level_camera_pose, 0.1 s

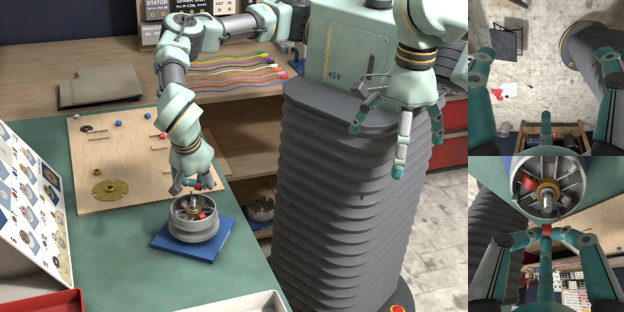R -63 685 956, 13 90 42, -68 -22 70, 4, tips 0 -14 146, 12 8 146, -3 1 145. L 288 469 769, 0 100 0, -73 0 68, 142, tips 0 82 147, 71 -41 147, -71 -41 147. Base. Camera 1601, 1 54 84, 100 -2 0
R484671489513590542432478570004t500500500i500500500m500500500 L572617442500600500427500568142t500500500i500500500m500500500 B500500500

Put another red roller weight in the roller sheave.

R484674489512590542431477569000t500513493i487486490m507496495
